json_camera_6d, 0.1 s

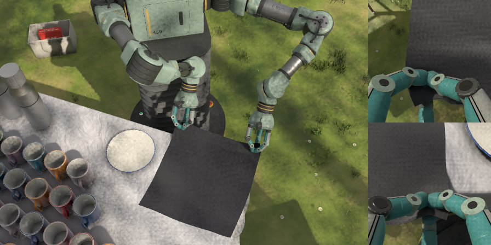R -10 16 1475, -18 92 36, -64 -39 66, 0, tips 0 -9 143, 5 2 142, -7 4 142. L 261 99 1403, -20 93 29, -96 -13 -25, 0, tips 0 1 145, 7 -5 143, -5 -9 145. Camera 1278, -5 -56 -83
{"right": {"position": [-0.010, 0.016, 1.475], "rotation": [-0.743, 0.115, -0.659, -0.645, -0.386, 0.660], "gripper": 0.000, "thumb": [0.000, -0.009, 0.143], "index": [0.005, 0.002, 0.142], "middle": [-0.007, 0.004, 0.142]}, "left": {"position": [0.261, 0.099, 1.403], "rotation": [0.199, 0.332, -0.922, -0.959, -0.130, -0.253], "gripper": 0.000, "thumb": [0.000, 0.001, 0.145], "index": [0.007, -0.005, 0.143], "middle": [-0.005, -0.009, 0.145]}}

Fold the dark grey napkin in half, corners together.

{"right": {"position": [0.007, 0.006, 1.473], "rotation": [-0.748, 0.140, -0.649, -0.642, -0.401, 0.653], "gripper": 0.020, "thumb": [0.000, 0.011, 0.130], "index": [-0.020, -0.012, 0.121], "middle": [0.017, -0.011, 0.121]}, "left": {"position": [0.277, 0.090, 1.402], "rotation": [0.192, 0.371, -0.909, -0.962, -0.111, -0.248], "gripper": 0.031, "thumb": [0.000, -0.024, 0.126], "index": [-0.020, 0.011, 0.120], "middle": [0.021, 0.012, 0.119]}}
